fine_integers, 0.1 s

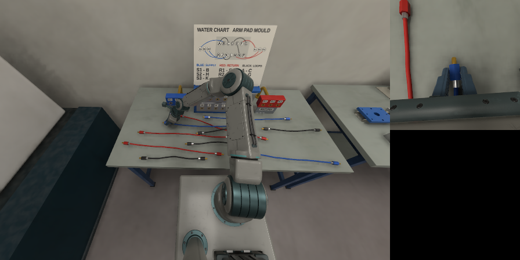R 565 347 816, 6 57 -82, 99 -11 0, 19. Base. Head 0 55. Camera -4 150 1537, 57 0 -82, 0 -100 0
56483,34656,81633,-19880,-17761,-6249,1923,0,0,0,-14,9613

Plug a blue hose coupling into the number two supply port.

56642,35167,82816,-19878,-17757,-6248,1,-1,0,0,-14,9600
